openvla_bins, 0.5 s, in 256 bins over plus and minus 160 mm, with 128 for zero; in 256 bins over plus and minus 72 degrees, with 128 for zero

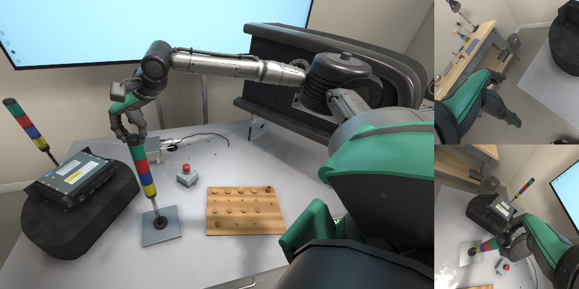R -215 -17 502, 0 79 61, -95 -19 25, 29, tips 14 26 124, 24 70 126, 6 69 125, -10 41 57, -22 41 52. L -509 332 335, 0 79 61, 97 14 -18, 96, tips 15 12 123, 21 -106 124, 4 -106 125, -13 -107 122, -28 -104 102. Base. Head -42 38. Camera 1487, 0 -79 -62

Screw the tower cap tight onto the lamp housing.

127 128 128 128 206 188 38 128 128 128 128 128 128 128 128 128 128 128 128 128 128 128 128 128 128 128 128 128 255 128 128 128 128 128 128 128 128 128 128 128 128 128 128 128 128 128 128 128 128
